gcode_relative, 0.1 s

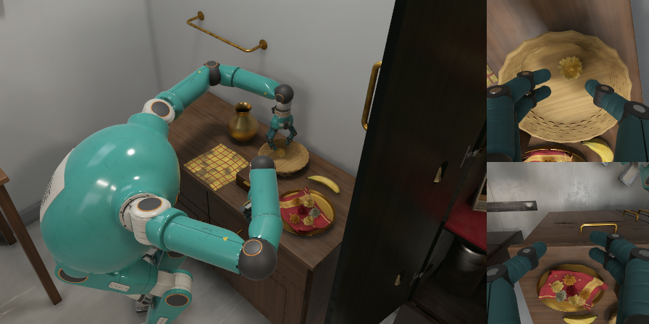R 423 -140 137, 0 0 -100, -63 78 0, 52, tips 0 -35 145, 12 34 146, -12 34 147. L 572 320 65, 0 0 -100, 98 20 0, 41, tips 0 30 146, 12 -28 146, -12 -29 147. Base. Camera 270 -1040 1213, 8 74 -67, 99 -12 -1

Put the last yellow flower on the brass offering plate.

T1 G91 G1 X0.0 Y0.0 Z0.0 A0.0 B0.0 C0.0 S52.0
T2 G91 G1 X0.2 Y1.5 Z-5.1
